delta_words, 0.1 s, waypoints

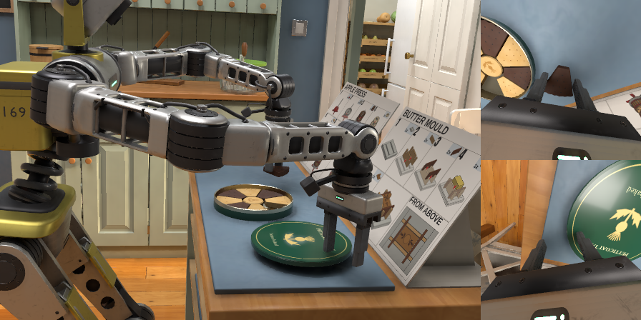R 207 411 910, 0 100 0, -60 0 80, 60. L 109 391 1402, 0 100 0, 49 0 87, 49. Base. Camera 471, 1 26 96, 100 -5 0

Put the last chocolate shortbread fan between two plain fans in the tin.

R right 0 ccw 1 L right 1 near 56 tipaway 0 close 3 B500500500
